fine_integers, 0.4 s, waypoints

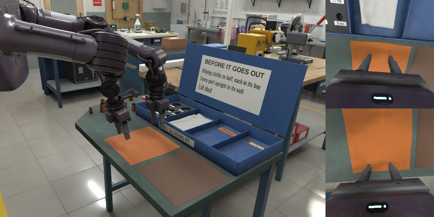R 444 62 72, 21 8 -97, 36 -93 0, 50. L 603 124 72, 6 2 -100, 36 -93 0, 50. Base. Camera 316 -875 562, 27 89 -37, 96 -28 3
44394,6236,7150,-30318,-5632,-3512,5014,60259,12393,7229,-30760,-5668,-1020,4981,0,0,0

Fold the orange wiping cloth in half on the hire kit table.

44037,5937,1474,-30318,-5629,-3392,5014,59958,11909,1510,-30777,-5663,-1066,4982,-1,5,-1
